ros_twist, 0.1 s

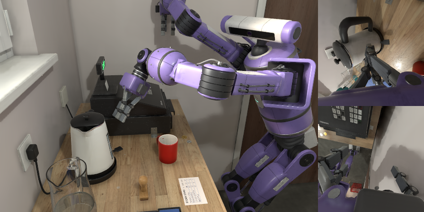R 463 -399 418, 0 0 -100, 0 -100 0, 128. L 718 153 192, 49 33 -81, -67 -45 -59, 0. Camera 649 1006 628, -9 -90 -43, -99 10 0

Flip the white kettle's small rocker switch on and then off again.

right_twist: {linear: {x: 0.000, y: 0.000, z: 0.000}, angular: {x: 0.00, y: 0.00, z: 0.00}}
right_gripper: {position: 0.128}
left_twist: {linear: {x: 0.006, y: 0.010, z: -0.203}, angular: {x: 0.00, y: 0.00, z: 0.00}}
left_gripper: {position: 0.000}
